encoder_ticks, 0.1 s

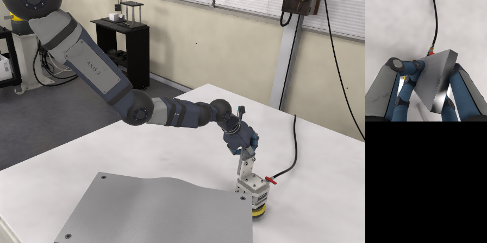R joints -66 29 55 -9 -45 100, 219 571 245, 16 61 -78, 91 -40 -13, 8, tips 0 -13 145, 6 8 142, -5 11 144, -11 -10 143. Torso joints 494. Base. Camera 648 -312 888, -56 67 -49, 75 66 4
1303,2379,2678,1951,1532,3188,8,0,-13,145,6,8,142,-5,11,144,-11,-10,143,494,0,0,2048

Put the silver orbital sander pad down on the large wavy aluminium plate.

1283,2359,2812,1995,1429,3157,0,0,11,129,-17,-14,123,0,-20,120,18,14,121,495,0,0,2048
